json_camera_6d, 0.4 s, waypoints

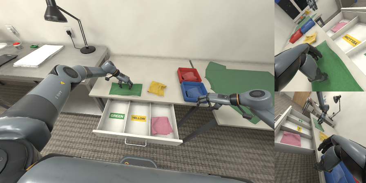R 422 94 592, -15 55 82, -81 -55 22, 42, tips 16 17 123, 26 76 125, 6 76 125, -13 40 67. L -101 -37 799, 1 64 77, -100 -5 6, 57, tips 17 -10 124, 27 -83 125, 6 -83 125, -13 -40 67. Base. Head 6 50. Camera 1423, 0 -64 -77
{"right": {"position": [0.422, 0.094, 0.592], "rotation": [-0.573, 0.630, -0.524, -0.807, -0.547, 0.224], "gripper": 0.042, "thumb": [0.016, 0.017, 0.123], "index": [0.026, 0.076, 0.125], "middle": [0.006, 0.076, 0.125], "ring": [-0.013, 0.040, 0.067]}, "left": {"position": [-0.101, -0.037, 0.799], "rotation": [-0.076, 0.764, -0.641, -0.997, -0.052, 0.057], "gripper": 0.057, "thumb": [0.017, -0.010, 0.124], "index": [0.027, -0.083, 0.125], "middle": [0.006, -0.083, 0.125], "ring": [-0.013, -0.040, 0.067]}, "base": [0.000, 0.000, 0.000], "head": [0.104, 0.874]}

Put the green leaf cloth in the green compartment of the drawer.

{"right": {"position": [0.423, 0.094, 0.592], "rotation": [-0.573, 0.630, -0.525, -0.807, -0.547, 0.223], "gripper": 0.042, "thumb": [0.016, 0.018, 0.124], "index": [0.026, 0.076, 0.125], "middle": [0.006, 0.076, 0.125], "ring": [-0.013, 0.040, 0.066]}, "left": {"position": [-0.102, -0.027, 0.813], "rotation": [-0.076, 0.764, -0.640, -0.997, -0.057, 0.051], "gripper": 0.057, "thumb": [0.017, -0.011, 0.124], "index": [0.027, -0.084, 0.125], "middle": [0.006, -0.083, 0.125], "ring": [-0.013, -0.040, 0.067]}, "base": [0.000, 0.000, 0.000], "head": [0.104, 0.874]}
